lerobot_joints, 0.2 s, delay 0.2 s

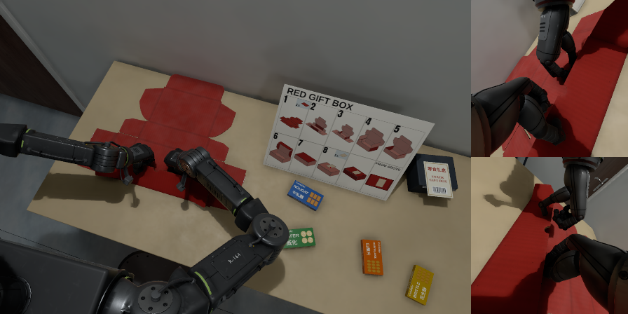R joints 50 37 -77 96 68 -45 -18, 466 -51 16, 1 0 -100, 33 94 0, 5, tips 15 30 105, 17 48 106, 3 48 105, -10 48 102, -24 50 92. L joints 73 34 -109 109 33 -52 68, 455 45 32, -5 3 -100, -86 51 6, 8, tips 16 -11 91, 17 -27 66, 5 -37 62, -8 -34 55, -18 -33 50. Torso joints 738. Base. Camera 140 -334 1027, 38 9 -92, 24 -97 0
{"right_j1.pos": 49.6, "right_j2.pos": 37.4, "right_j3.pos": -77.2, "right_j4.pos": 96.0, "right_j5.pos": 67.7, "right_j6.pos": -44.9, "right_j7.pos": -18.0, "right_grip.pos": 6, "right_thumb_x.pos": 14.7, "right_thumb_y.pos": 30.2, "right_thumb_z.pos": 105.0, "right_index_x.pos": 17.3, "right_index_y.pos": 47.9, "right_index_z.pos": 105.5, "right_middle_x.pos": 3.5, "right_middle_y.pos": 47.8, "right_middle_z.pos": 105.3, "right_ring_x.pos": -10.3, "right_ring_y.pos": 48.2, "right_ring_z.pos": 102.2, "right_little_x.pos": -23.6, "right_little_y.pos": 49.9, "right_little_z.pos": 91.8, "left_j1.pos": 72.6, "left_j2.pos": 34.2, "left_j3.pos": -108.6, "left_j4.pos": 109.1, "left_j5.pos": 32.5, "left_j6.pos": -51.8, "left_j7.pos": 68.3, "left_grip.pos": 10, "left_thumb_x.pos": 16.2, "left_thumb_y.pos": -11.3, "left_thumb_z.pos": 90.8, "left_index_x.pos": 16.6, "left_index_y.pos": -27.3, "left_index_z.pos": 66.2, "left_middle_x.pos": 5.0, "left_middle_y.pos": -36.8, "left_middle_z.pos": 61.9, "left_ring_x.pos": -8.5, "left_ring_y.pos": -33.6, "left_ring_z.pos": 55.0, "left_little_x.pos": -17.8, "left_little_y.pos": -33.0, "left_little_z.pos": 49.9, "t1.pos": 737.9, "forward.pos": 0.0, "left.pos": 0.0, "turn_left.pos": 0.0}

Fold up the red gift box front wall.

{"right_j1.pos": 49.3, "right_j2.pos": 37.4, "right_j3.pos": -77.3, "right_j4.pos": 96.0, "right_j5.pos": 67.6, "right_j6.pos": -44.7, "right_j7.pos": -18.0, "right_grip.pos": 9, "right_thumb_x.pos": 15.5, "right_thumb_y.pos": 28.4, "right_thumb_z.pos": 105.1, "right_index_x.pos": 17.6, "right_index_y.pos": 48.4, "right_index_z.pos": 106.0, "right_middle_x.pos": 3.5, "right_middle_y.pos": 47.9, "right_middle_z.pos": 105.4, "right_ring_x.pos": -10.3, "right_ring_y.pos": 48.4, "right_ring_z.pos": 102.2, "right_little_x.pos": -23.5, "right_little_y.pos": 50.6, "right_little_z.pos": 91.8, "left_j1.pos": 71.6, "left_j2.pos": 36.7, "left_j3.pos": -107.9, "left_j4.pos": 115.7, "left_j5.pos": 27.9, "left_j6.pos": -55.8, "left_j7.pos": 71.4, "left_grip.pos": 5, "left_thumb_x.pos": 13.2, "left_thumb_y.pos": -15.7, "left_thumb_z.pos": 90.1, "left_index_x.pos": 16.7, "left_index_y.pos": -28.1, "left_index_z.pos": 66.9, "left_middle_x.pos": 5.0, "left_middle_y.pos": -36.8, "left_middle_z.pos": 61.8, "left_ring_x.pos": -8.5, "left_ring_y.pos": -33.6, "left_ring_z.pos": 55.3, "left_little_x.pos": -17.6, "left_little_y.pos": -33.0, "left_little_z.pos": 49.9, "t1.pos": 737.1, "forward.pos": 0.0, "left.pos": 0.0, "turn_left.pos": 0.0}
